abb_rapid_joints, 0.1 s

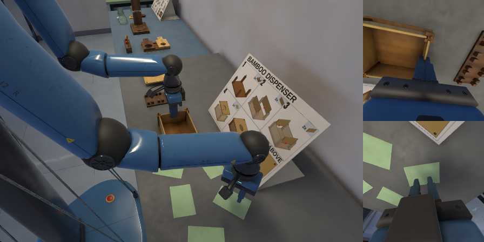R joints 11 17 67 0 -84 -50, 524 -301 50, 0 0 -100, 63 -78 0, 22. L joints -17 8 81 0 -88 12, 464 100 58, 0 0 -100, 8 100 0, 4. Torso joints 798. Base. Camera 262 -542 657, 25 68 -69, 94 -35 0
T_ROB_R: MoveAbsJ [10.9,16.9,66.8,-0.1,-83.7,-49.6], vmax, fine, tool0;
T_ROB_R: g_MoveTo 21.6;
T_ROB_L: MoveAbsJ [-16.8,7.5,81.0,0.1,-88.3,12.1], vmax, fine, tool0;
T_ROB_L: g_MoveTo 3.8;
Set_torso [797.6];
Set_base [0.0,0.0,0.0];

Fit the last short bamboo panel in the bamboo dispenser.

T_ROB_R: MoveAbsJ [10.9,17.0,66.7,-0.1,-83.7,-49.6], vmax, fine, tool0;
T_ROB_L: MoveAbsJ [-16.8,7.4,80.7,0.1,-88.0,12.1], vmax, fine, tool0;
T_ROB_L: g_MoveTo 13.8;
Set_base [0.1,0.0,0.0];
